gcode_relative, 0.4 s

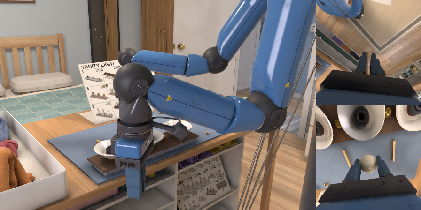R 572 -116 925, 0 -1 -100, 59 81 -1, 46. L 370 420 967, 0 0 -100, 0 100 0, 14. Base. Camera 199 927 1319, 23 -92 -31, -97 -24 0

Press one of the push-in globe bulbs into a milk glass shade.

T1 G91 G1 X11.3 Y104.9 Z6.1 A0.0 B0.0 C0.0 S36.1
